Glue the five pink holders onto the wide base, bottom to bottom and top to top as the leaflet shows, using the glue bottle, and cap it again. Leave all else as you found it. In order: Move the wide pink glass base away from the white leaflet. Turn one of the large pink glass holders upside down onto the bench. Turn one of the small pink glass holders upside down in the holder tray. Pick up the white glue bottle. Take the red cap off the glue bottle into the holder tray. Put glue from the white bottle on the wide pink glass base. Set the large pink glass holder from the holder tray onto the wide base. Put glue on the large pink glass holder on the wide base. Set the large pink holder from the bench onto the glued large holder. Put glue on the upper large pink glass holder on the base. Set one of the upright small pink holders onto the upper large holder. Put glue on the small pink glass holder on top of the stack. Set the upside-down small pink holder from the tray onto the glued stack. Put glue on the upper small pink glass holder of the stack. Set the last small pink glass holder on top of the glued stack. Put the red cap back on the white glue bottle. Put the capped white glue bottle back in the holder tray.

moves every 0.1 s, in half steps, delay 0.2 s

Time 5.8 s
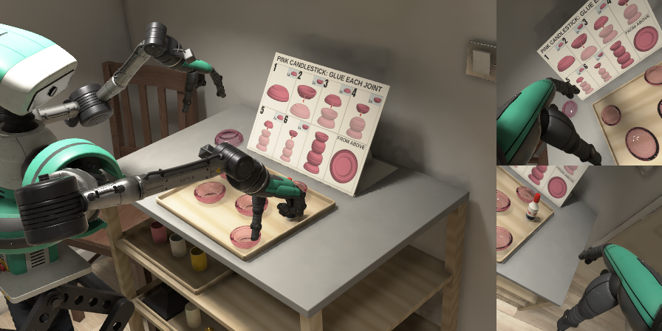C530 R494695532500600501574500567096t515488623i523606624m506606625r490540566l479539559e410635466 L453677648500600501426500433096t515512623i523394624m506394625r490460566l479461560e375681665

hold
hold
hold
hold
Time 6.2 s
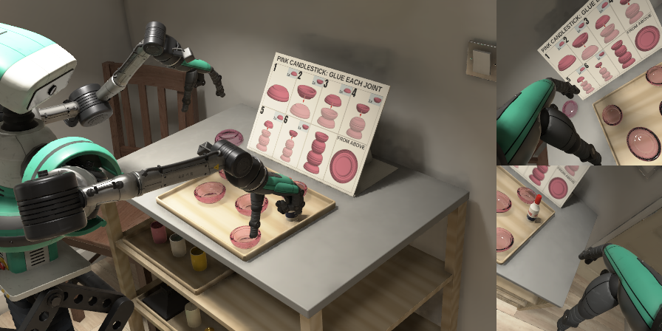C530 R494695533500600500574500567096t515488623i523606624m506606625r490540566l479539559e410635466 L452678649500600500426500433096t515512623i523394624m506394625r490460566l479461560e375681665

hold
hold
L503512514e488498511
L505526534e474494526
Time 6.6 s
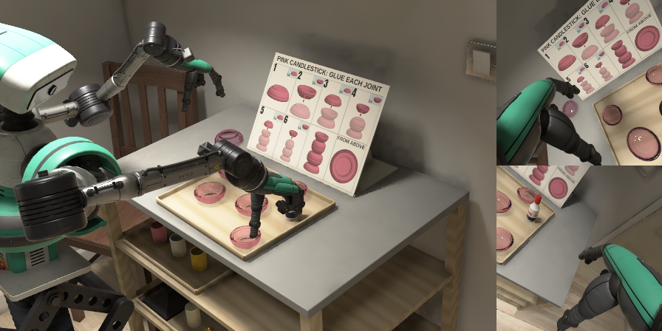C530 R494695533500600500574500567096t515488623i523606624m506606625r490540566l479539559e410635466 L452678650500600500426500433096t515512623i523394624m506394625r490460566l479461560e375681665

L507548561e455494539
L511562581e452508536
L512570592e456522524
L513572593e463530516
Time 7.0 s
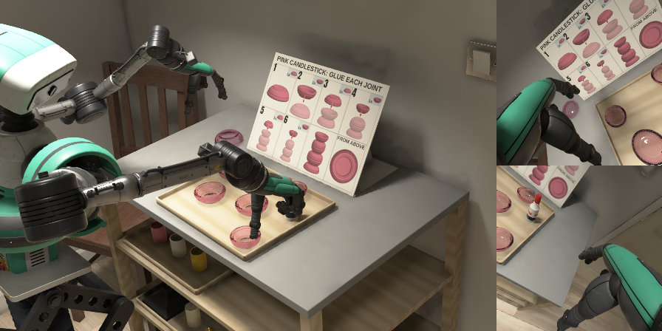C530 R494695533500600500574500567096t515488623i523606624m506606625r490540566l479539559e410635466 L453683656500600500426500433096t515512623i523394624m506394625r490460566l479461560e370680670

L511568593e467526514
L506566593e471526509
L506564593e479528503
L509566594
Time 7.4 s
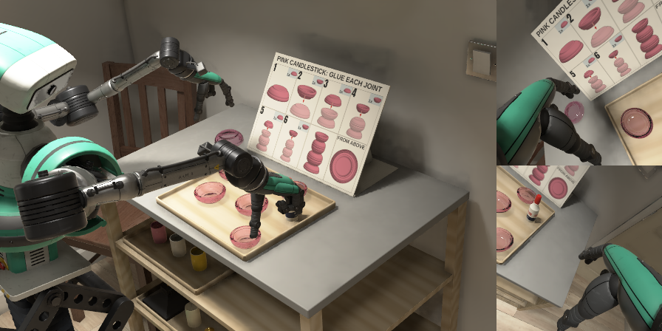C530 R494695533500600500574500567096t515488623i523606624m506606625r490540566l479539559e410635466 L456698675499600500426499433096t515512623i523394624m506394625r490460566l479461560e362685674

L512568594
L513566596
L512568594
L511568588
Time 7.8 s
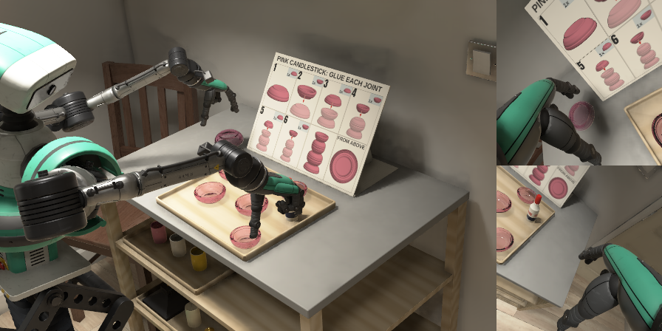C530 R494695533500600500574500567096t515488623i523606624m506606625r490540566l479539559e410635466 L458711695499600499426499433096t515512623i523394624m506394625r490460566l479461560e359689674

L510556570
L507540549
L505520525
hold
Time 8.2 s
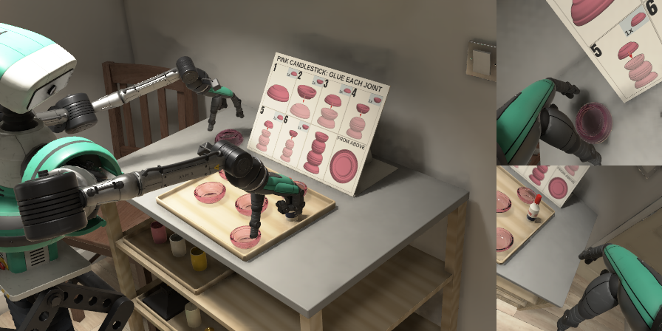C530 R494695533500600500574500567096t515488623i523606624m506606625r490540566l479539559e410635466 L460725713499600499426499433096t515512623i523394624m506394625r490460566l479461560e362690672

hold
hold
L500518500
L499538503
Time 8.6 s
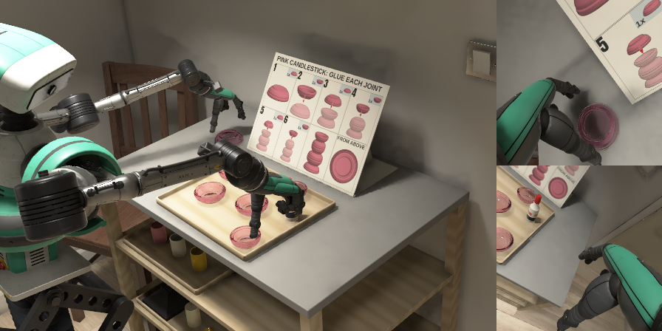C530 R494695533500600500574500567096t515488623i523606624m506606625r490540566l479539559e410635466 L461727716500600500426500433096t515512623i523394624m506394625r490460566l479461560e363690671

L501558502
L500560500
L499544498
L498520501
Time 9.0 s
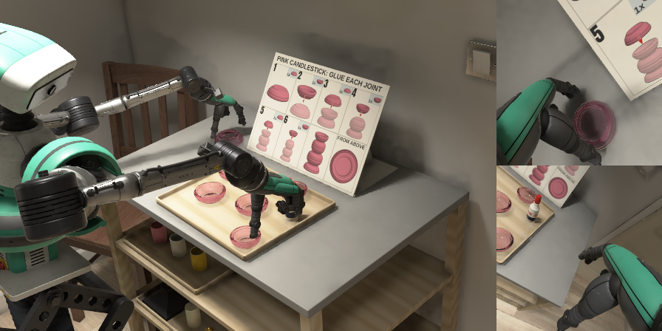C530 R494695533500600500574500567096t515488623i523606624m506606625r490540566l479539559e410635466 L461734716500600500426500433096t515512623i523394624m506394625r490460566l479461560e363692670

L500506500
hold
hold
hold
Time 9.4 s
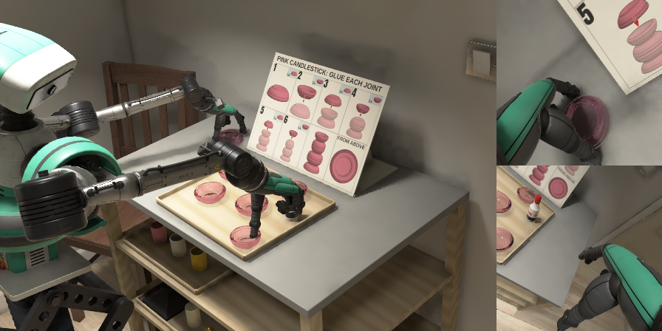C530 R494695533500600500574500567096t515488623i523606624m506606625r490540566l479539559e410635466 L461740716500600500426500433096t515512623i523394624m506394625r490460566l479461560e363694669

L500502500t500495501i500509501m500506500
L500504500t500489501i500514501m500511500
Lt500489501i501513500m500512500
Lt500494501i501504500m500511500
Lt500493502i500502501m500500501r500500499l500500499
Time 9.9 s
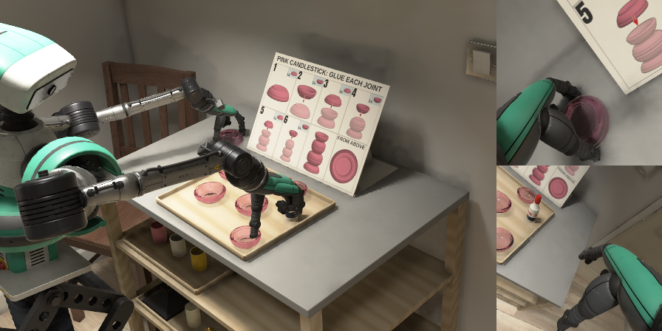C530 R494695533500600500574500567096t515488623i523606624m506606625r490540566l479539559e410635466 L461741716500600500426500433089t515506624i523405625m506401625r490460566l479461560e363694669

Lt501486503i499506502m500501501r500500497l500500498
L497502499t501479502i499510501m500503500l501500497
Lt501481502i499510501m500505500r500500497
Li499511501m500506500r500500497l501500497
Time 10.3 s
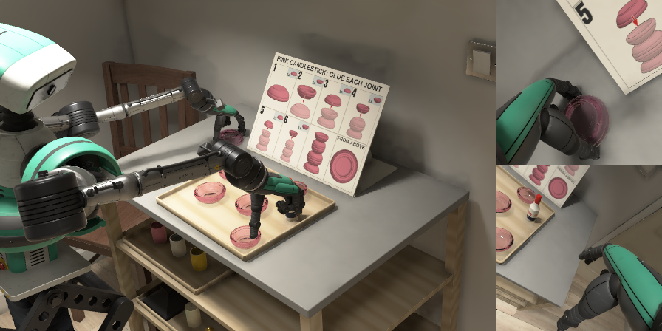C530 R494695533500600500574500567096t515488623i523606624m506606625r490540566l479539559e410635466 L461741716500600500426500433086t515504625i524404626m506403626r490460565l479461558e363694669

Lr500500497
L501500502r500500497l500500498
L501498502r500500497l500500498
L500486500
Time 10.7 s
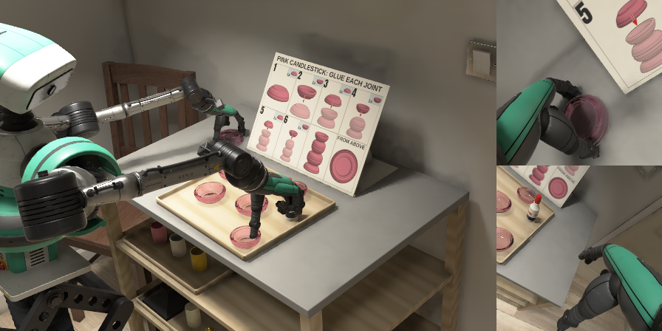C530 R494695533500600500574500567096t515488623i523606624m506606625r490540566l479539559e410635466 L461741716500600500426500433085t515503625i524404625m506403625r491460561l479461555e363694669

L496474497500502500500r500499497l500499498
L479464480502506499500
L457462460500510500500e435514532
L436474439500514500500i498512501m501506500r499499499l500499499e413524533
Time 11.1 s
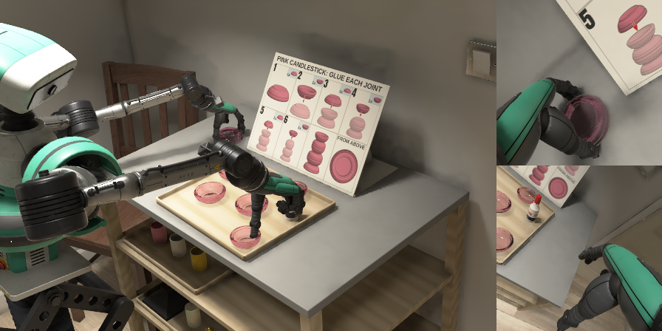C530 R494695533500600500574500567096t515488623i523606624m506606625r490540566l479539559e410635466 L460738716500600500425500433084t515503625i524404625m506403626r491459558l479461553e363694670

L425490428500516500500e405528526
L419498422498518501500e402524518
L417498422498518501500t501483501r500499499l500499499e405516514
L420498423498518501500
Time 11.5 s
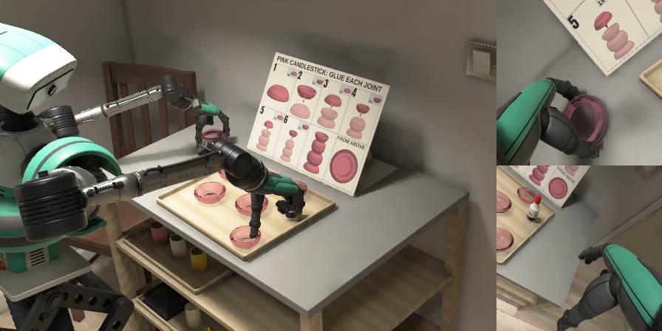C530 R494695533500600500574500567096t515488623i523606624m506606625r490540566l479539559e410635466 L447734703501600501419501441084t515503625i524404625m506403626r490458557l479459552e346699676

L426502425497518502500
L442502438497514502500
L459502456498510501500
L478500478
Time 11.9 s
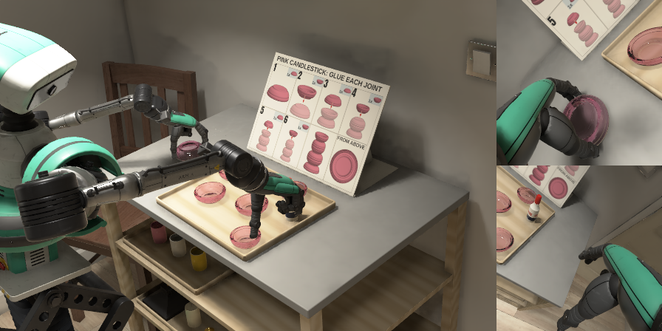C530 R494695533500600500574500567096t515488623i523606624m506606625r490540566l479539559e410635466 L431734687501600501413501452084t515503625i524404625m506403626r490458556l478458551e327702678

hold
hold
L500498500
L499500498
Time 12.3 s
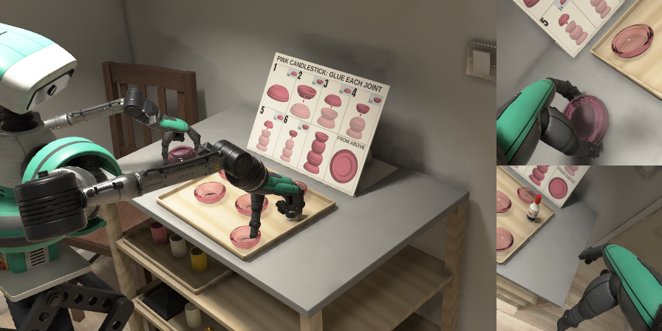C530 R494695533500600500574500567096t515488623i523606624m506606625r490540566l479539559e410635466 L427734683501600500411501454084t515503625i524404625m506403626r490458556l478458551e321702678

L499508498
L500518500501500502500
L500526500
L500526500
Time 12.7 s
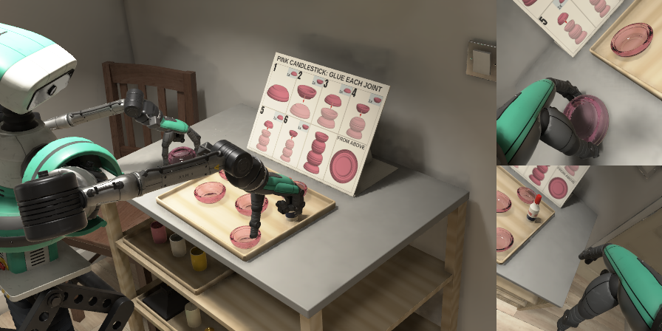C530 R494695533500600500574500567096t515488623i523606624m506606625r490540566l479539559e410635466 L427736683500600500411500454084t515503625i524404625m506403626r490458556l478458551e321702678

L500520500
L502510499
L501504497
hold
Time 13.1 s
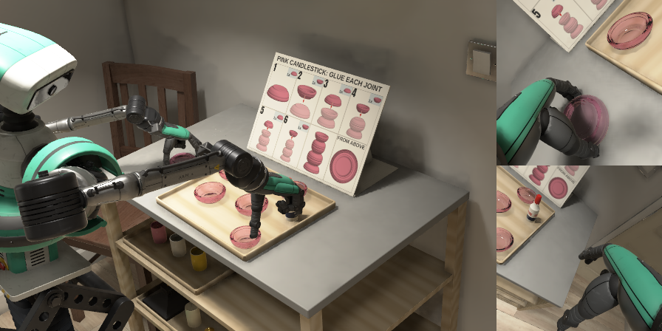C530 R494695533500600500574500567096t515488623i523606624m506606625r490540566l479539559e410635466 L427740683500600501411500454084t515503625i524405625m506404625r490458556l478458551e321704677

hold
hold
R495506516500496500500 Lt501492501i499506501m500503500
R493512536500494500500 L500502500t500499500i501500500m500500501
R489524566500488500500 Lt500501500i500499500m500499500
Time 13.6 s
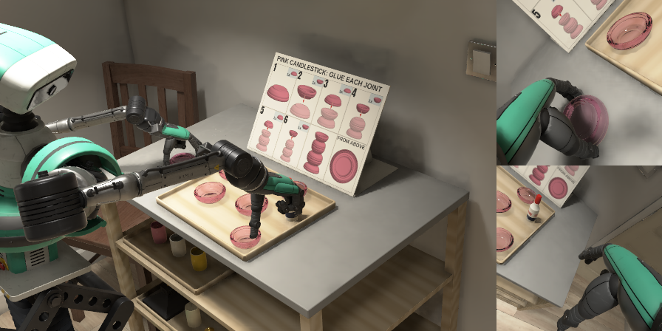C530 R493695534500600500573500568096t515488623i523606624m506606625r490540566l479539559e410635467 L427740683500600501411500454084t515503625i523405625m506403625r490458556l478458551e321704677

R483532588500484500500 Lt500501500i500498500m500498500
R481534600500482500500 L499500498t500502500i499498500
R480532603500482500500 L499498498t500502500i500498500m500497500
R480534603502482499500 L500494500t500506499i500495500m500493500r500500503l500501503
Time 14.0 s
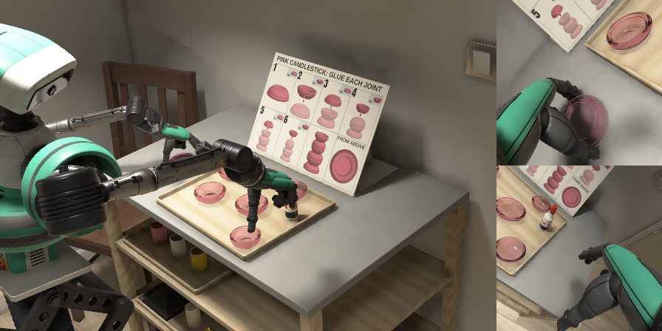C530 R490701550500600499566501575096t515488623i523606624m506606625r490540566l479539559e421635470 L427741683500600501411500454089t515506624i523402625m506401626r490458556l478458551e321704677

R479534601502482499500 L500488500m500493500r500501504
R479534601502482499500 L498480501i500495499r500503504l501502506
R481532598500482500500 L497470499r500501505
R484528582502484499500 L501462497t501501500l500500503
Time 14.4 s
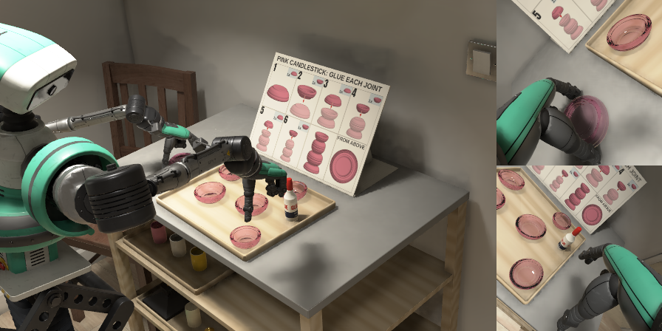C530 R487707569500600499557501582096t515488623i523606624m506606625r490540566l479539559e435638474 L427739683500600501411500454096t515511623i524396625m506394626r490459559l478459554e321703677

R488522564502488499500 L506458494r500499503l500500502
R491518553502490499500 L506458494r500500502l500500502
R493518552502492499500e536664548 L508452493500498500500r500500502
R488524569500488500500e530656575 L518436483500494500500r500500502e533480509
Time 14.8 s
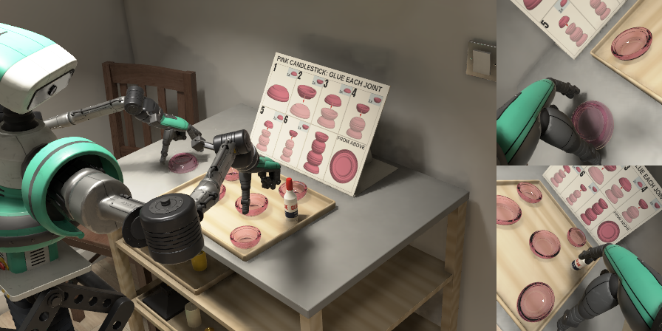C530 R484713585500600499548501588096t515488623i523606624m506606625r490540566l479539559e452659481 L428731682500600501411500454096t515512623i524394624m506394626r490459564l478460558e322702678

R484530589500484500500 L526416474500492500500
R480534603500482500500 L531406469500492500500
R480536599500482500500 L526412469498492501500
R484526578501484497500 L521428477
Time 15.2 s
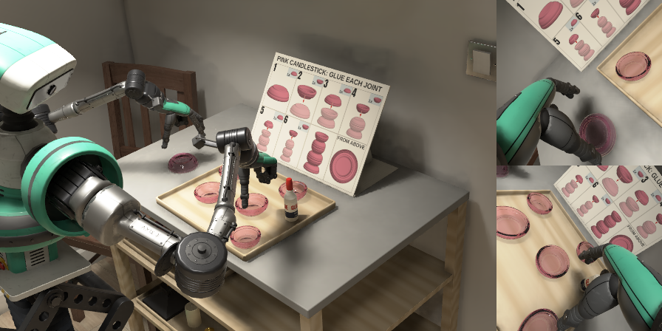C530 R481718601499600500540501592096t515488623i523606624m506606625r490540566l479539559e459691495 L432717678500600501413500450096t515512623i524394624m506394626r490459566l478461559e329698680

R488518553501490497500 L515452482500496500500
R491508525502496499500 L509476491
hold
hold
